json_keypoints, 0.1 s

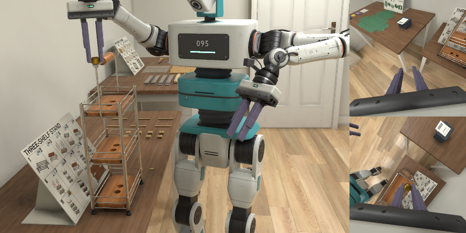R 555 -184 543, 1 0 -100, 71 -71 0, 24. L 472 233 321, 57 -29 -77, -46 -89 0, 32. Base. Camera 1500 556 729, -85 -43 -31, -44 90 -4
{"right": {"points": [554.0, -184.4, 663.2, 539.2, -168.2, 543.1, 570.7, -199.5, 543.2]}, "left": {"points": [402.9, 268.5, 413.3, 459.7, 209.8, 321.5, 483.6, 256.4, 321.4]}, "base": [0.0, 0.0, 0.000]}

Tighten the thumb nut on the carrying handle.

{"right": {"points": [554.0, -184.5, 663.2, 534.3, -163.3, 543.1, 575.6, -204.5, 543.3]}}
